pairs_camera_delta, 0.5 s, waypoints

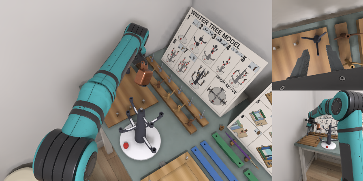R -29 -123 1126, -13 39 91, 85 -42 30, 38. Base. Camera 925, 0 -58 -81

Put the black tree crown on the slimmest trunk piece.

position x=-12 y=+25 z=+60 rotation rx=+0.0 ry=+0.3 rz=+0.4 | base forward=+0 left=+0 turn_left=+0.0
